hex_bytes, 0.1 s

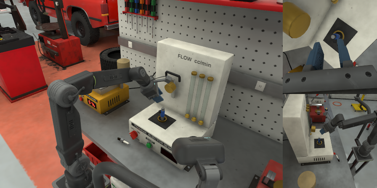R 85 531 798, 54 81 23, 4 25 -97, 32. Camera 815, 0 54 84, 100 0 0

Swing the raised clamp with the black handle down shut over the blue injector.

8507D27908327D28DEAA6
